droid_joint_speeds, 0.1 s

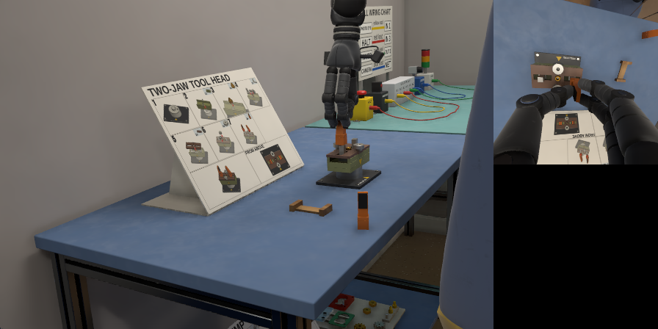R joints 124 40 -125 102 -66 30 33, 766 -245 1013, -7 16 -98, -46 87 18, 5, tips 0 -14 176, 15 13 177, -15 13 178. Torso joints 629. Camera -172 577 1233, 83 -50 -25, -53 -85 -7

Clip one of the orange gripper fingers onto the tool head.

[0.00, 0.00, 0.00, 0.00, 0.00, 0.00, 0.00, 1.00, 0.000, 0.000, 0.000, 0.000, 0.000, 0.000, 0.000, 0.000, 0.000, 0.000]
